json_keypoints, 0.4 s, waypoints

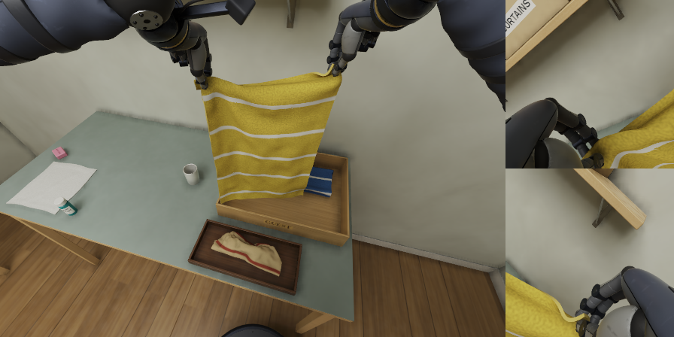R 547 -164 616, 21 0 -98, 98 0 21, 0, tips 19 44 123, 25 54 125, 7 51 123, -10 43 56, -22 42 51. L 547 99 591, 20 0 -98, -98 0 -20, 1, tips 18 -41 123, 23 -58 126, 5 -56 124, -10 -43 56, -22 -42 51. Base. Head 0 49. Camera 131 0 802, 66 0 -75, 0 -100 0
{"right": {"points": [522.4, -164.1, 733.8, 537.6, -163.7, 614.4, 557.2, -163.7, 618.5], "thumb": [18.7, 43.8, 122.9], "index": [24.7, 54.4, 125.3], "middle": [6.8, 51.3, 123.2], "ring": [-10.5, 42.7, 55.8], "little": [-22.1, 42.0, 51.1]}, "left": {"points": [522.7, 98.7, 709.0, 536.5, 98.9, 589.3, 557.5, 98.9, 593.6], "thumb": [18.0, -40.9, 122.5], "index": [23.1, -58.5, 125.5], "middle": [4.8, -56.1, 124.4], "ring": [-10.0, -43.0, 56.3], "little": [-22.2, -42.2, 51.1]}, "base": [0.0, 0.0, 0.000], "head": [-0.001, 0.850]}

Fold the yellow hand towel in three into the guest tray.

{"right": {"points": [518.8, -164.4, 735.1, 534.2, -164.6, 615.6, 553.8, -164.7, 619.8], "thumb": [18.2, 64.0, 112.8], "index": [20.9, 42.8, 120.0], "middle": [5.7, 44.5, 119.5], "ring": [-10.2, 42.6, 56.1], "little": [-21.6, 42.0, 51.1]}, "left": {"points": [520.1, 98.6, 709.9, 534.6, 98.7, 590.4, 554.7, 98.7, 594.6], "thumb": [17.8, -60.3, 113.8], "index": [21.0, -44.8, 120.2], "middle": [5.0, -46.1, 119.4], "ring": [-10.4, -42.6, 57.0], "little": [-21.9, -42.2, 51.1]}, "base": [-0.4, 0.0, -0.120]}
